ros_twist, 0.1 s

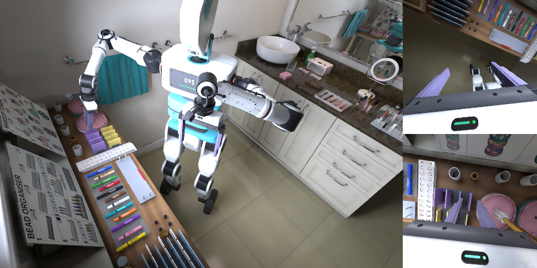R 331 -485 105, 18 -10 -98, -50 -87 0, 43. L 407 168 353, 0 0 -100, 0 -100 0, 128. Base. Camera 965 352 961, -70 -22 -68, -40 91 10

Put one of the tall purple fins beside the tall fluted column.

right_twist: {linear: {x: 0.004, y: 0.004, z: -0.013}, angular: {x: 0.00, y: 0.00, z: 0.00}}
right_gripper: {position: 0.043}
left_twist: {linear: {x: 0.000, y: 0.000, z: 0.000}, angular: {x: 0.00, y: 0.00, z: 0.00}}
left_gripper: {position: 0.128}
cmd_vel: {linear: {x: 0.000, y: 0.000}, angular: {z: 0.00}}
